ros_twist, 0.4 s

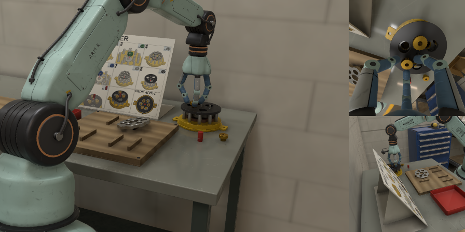R 464 -338 89, 0 0 -100, -47 -88 0, 35, tips 0 -25 146, 22 13 146, -22 12 147. Base. Camera -703 -244 409, 95 -3 -31, -1 -100 6

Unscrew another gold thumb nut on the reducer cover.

twist: {linear: {x: 0.000, y: 0.000, z: 0.000}, angular: {x: 0.00, y: 0.00, z: -2.20}}
gripper: {position: 0.025}
thumb: {thumb_x: 0.000, thumb_y: 0.013, thumb_z: 0.000}
index: {index_x: -0.010, index_y: -0.005, index_z: 0.000}
middle: {middle_x: 0.013, middle_y: -0.005, middle_z: 0.000}
cmd_vel: {linear: {x: 0.000, y: 0.000}, angular: {z: 0.000}}
